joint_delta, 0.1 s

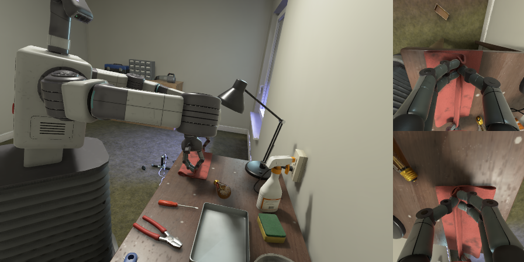R joints 101 46 -107 101 -103 75 101, 537 -200 806, 13 -12 -98, -72 67 -17, 0, tips 0 -9 144, 12 5 145, -12 5 146. L joints 92 6 -96 45 -90 69 -4, 698 -28 806, 12 -12 -99, 72 -68 17, 0, tips 0 8 145, 12 -6 146, -12 -5 146. Torso joints 204. Camera 49 -885 1297, 54 77 -35, 83 -54 9

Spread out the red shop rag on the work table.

R496500499497496496499500t500527484i500481489m500477487 L496496499493498494497500t500473483i500522488m500521488
